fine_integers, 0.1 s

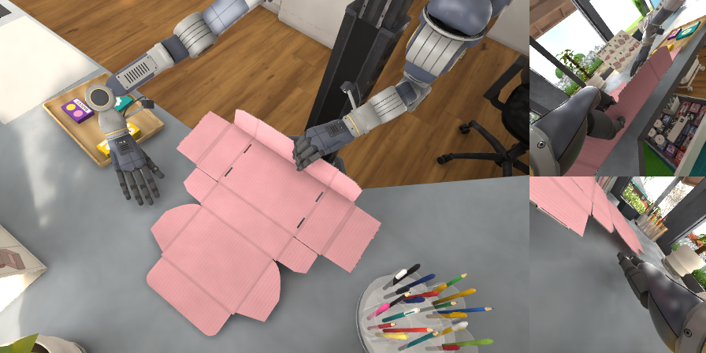R 629 -207 738, 6 18 -98, 31 93 19, 29, tips 55 104 74, 27 143 97, 4 153 102, -18 145 97, -40 123 85. L 344 108 883, 34 -15 -93, -83 42 -37, 0, tips 19 -45 121, 22 -60 126, 7 -51 125, -13 -66 119, -28 -86 110. Base. Camera 808 282 1554, -45 -26 -86, -65 75 11
62852,-20681,73839,4989,30586,2997,2939,5547,10405,7423,2661,14347,9668,444,15341,10181,-1786,14479,9740,-3985,12263,8538,34415,10818,88341,-15174,24659,-4586,0,1917,-4495,12088,2165,-6007,12606,741,-5136,12539,-1270,-6641,11860,-2803,-8573,11001,0,0,0

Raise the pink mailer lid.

62837,-20686,73837,4989,30587,3005,2964,5523,10380,7450,2664,14325,9708,451,15280,10251,-1762,14472,9736,-3988,12273,8543,34438,10479,89957,-14988,25283,-4223,0,1698,-6133,11318,2129,-5324,12395,536,-3914,11879,-1198,-6640,11816,-2792,-8646,11001,-8,7,0
